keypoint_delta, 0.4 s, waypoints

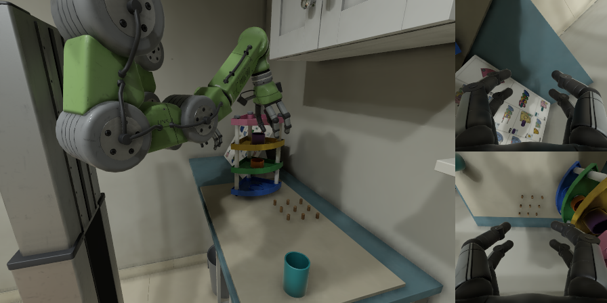R 149 143 707, 30 95 12, -33 -2 94, 65, tips 18 -41 147, 18 40 146, -18 41 147, -18 -41 147. L -91 310 1129, 11 98 17, -84 0 55, 66, tips 18 41 147, 18 -41 147, -18 -41 147, -18 41 147. Base. Camera 478, 0 29 96, 100 0 0

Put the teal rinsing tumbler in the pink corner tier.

R504545409491502487508503492t500500500i500500500m500500500r500500500 L500500500500500501500500501t500500500i500500500m500500500r500500500 B500500500
